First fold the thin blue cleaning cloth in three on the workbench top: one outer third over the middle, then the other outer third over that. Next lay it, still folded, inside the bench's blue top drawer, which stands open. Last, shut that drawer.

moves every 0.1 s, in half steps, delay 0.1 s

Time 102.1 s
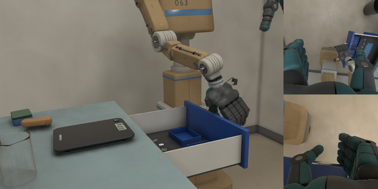C514 R581595493529596505551488415046t500463680i543534683m514534683r486534683l457534683e523510562 L619496468504600497410502456157t500597680i543407683m514407683r486407683l457407683e620449552

R428502480495502504500
R428504480492504507500
R425504478488504508500
R421502478488504508500l500499500
R417502477488504508500
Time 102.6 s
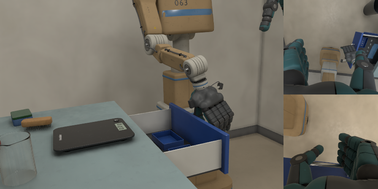C514 R562596487524597496551484416046t500463680i543535683m514535683r486535683l457535683e513513565 L619496468504600497410502456157t500597680i543407683m514407683r486407683l457407683e620449552

R409504473487504511500
R404504471485504511500
R399504468486506509500
R397504469488506508500
R397502469490504508500
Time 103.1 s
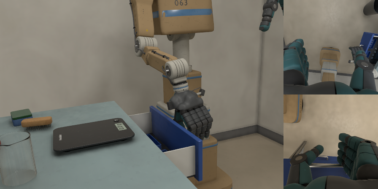C514 R537598478516597484550478417046t500463680i543535684m514535684r486535684l457535684e500515567 L619496468504600497410502456157t500597680i543407683m514407683r486407683l457407683e621449552

R404500471492504507500
R411498473
R418498476496502501500
R425496478l500498500
R435496482
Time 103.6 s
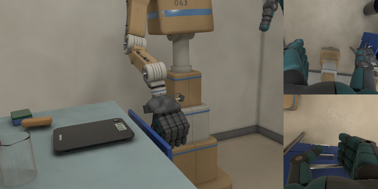C514 R515599471513597480551476417046t500463680i543535684m514535684r486535684l457535684e487512563 L619496468504600497410502456157t500597680i543407683m514407683r486407683l457407683e621449552

R444494483
R453494486
R460494488
R468496492
R480494496
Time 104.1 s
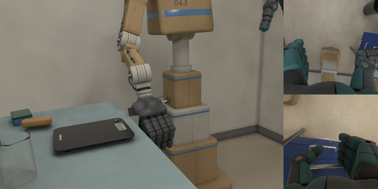C514 R503599466513597479550476417046t500463680i543534684m514534684r486534684l457535684e482509559 L619496468504600497410502456157t500597680i543407683m514407683r486407683l457407683e621449552

R492494501
hold
hold
R518490509t500497500i500502500m500502500r500502500l500501500
R542486518t500492500i500508500m500508500r500508500l500508500
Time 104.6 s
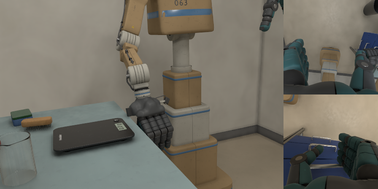C514 R503599467513597479551476417046t500463680i543535684m514535684r486535684l457535684e482509559 L619496468504600497410502456157t500597680i543407683m514407683r486407683l457407683e621449552

R560478522t500486500i500514500m500514500r500514500l500514500
R560472522t500484500i500516500m500516500r500516500l500516500
R562466522t500487500
R561462524
R563458525
